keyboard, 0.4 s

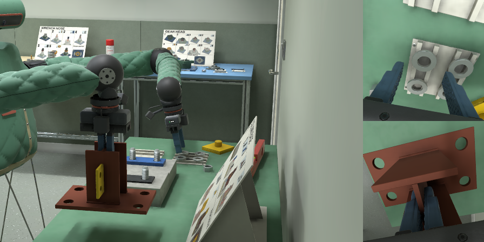R -174 404 1219, 0 100 0, 99 0 -13, 5. L 4 547 1798, 20 98 -3, 16 0 99, 56. Camera 602, 0 24 97, 100 -2 0

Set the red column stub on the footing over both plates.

R> d2 r6 w9 e5 x5
